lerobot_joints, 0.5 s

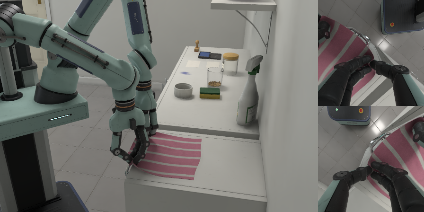R joints -41 68 1 66 -39 67 -52, 574 242 886, 7 3 -100, 3 100 3, 0, tips 0 -8 173, 15 8 176, -15 9 176. L joints 19 20 4 124 -48 41 4, 460 358 888, 1 0 -100, -100 3 -1, 0, tips 0 8 173, 15 -8 176, -15 -9 176. Torso joints 503. Camera 1382 -171 1501, -76 49 -43, 54 84 0
{"right_j1.pos": -41.4, "right_j2.pos": 68.4, "right_j3.pos": 1.4, "right_j4.pos": 65.9, "right_j5.pos": -39.2, "right_j6.pos": 67.0, "right_j7.pos": -51.7, "right_grip.pos": 0, "right_thumb_x.pos": 0.0, "right_thumb_y.pos": -7.7, "right_thumb_z.pos": 173.0, "right_index_x.pos": 15.2, "right_index_y.pos": 8.2, "right_index_z.pos": 175.7, "right_middle_x.pos": -15.2, "right_middle_y.pos": 8.9, "right_middle_z.pos": 176.2, "left_j1.pos": 18.7, "left_j2.pos": 20.3, "left_j3.pos": 4.4, "left_j4.pos": 124.4, "left_j5.pos": -48.4, "left_j6.pos": 41.4, "left_j7.pos": 3.7, "left_grip.pos": 0, "left_thumb_x.pos": 0.0, "left_thumb_y.pos": 7.8, "left_thumb_z.pos": 172.9, "left_index_x.pos": 15.2, "left_index_y.pos": -8.4, "left_index_z.pos": 176.0, "left_middle_x.pos": -15.2, "left_middle_y.pos": -8.6, "left_middle_z.pos": 175.9, "t1.pos": 503.5}

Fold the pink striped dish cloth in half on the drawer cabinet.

{"right_j1.pos": -41.0, "right_j2.pos": 64.6, "right_j3.pos": 1.7, "right_j4.pos": 69.8, "right_j5.pos": -38.3, "right_j6.pos": 69.4, "right_j7.pos": -51.5, "right_grip.pos": 0, "right_thumb_x.pos": 0.0, "right_thumb_y.pos": 4.2, "right_thumb_z.pos": 168.1, "right_index_x.pos": 15.2, "right_index_y.pos": -1.8, "right_index_z.pos": 171.7, "right_middle_x.pos": -15.2, "right_middle_y.pos": -2.1, "right_middle_z.pos": 172.3, "left_j1.pos": 16.9, "left_j2.pos": 16.4, "left_j3.pos": 5.0, "left_j4.pos": 128.0, "left_j5.pos": -46.9, "left_j6.pos": 42.1, "left_j7.pos": 6.9, "left_grip.pos": 0, "left_thumb_x.pos": 0.0, "left_thumb_y.pos": -4.1, "left_thumb_z.pos": 168.0, "left_index_x.pos": 15.2, "left_index_y.pos": 1.4, "left_index_z.pos": 171.9, "left_middle_x.pos": -15.2, "left_middle_y.pos": 1.4, "left_middle_z.pos": 171.9, "t1.pos": 503.5}
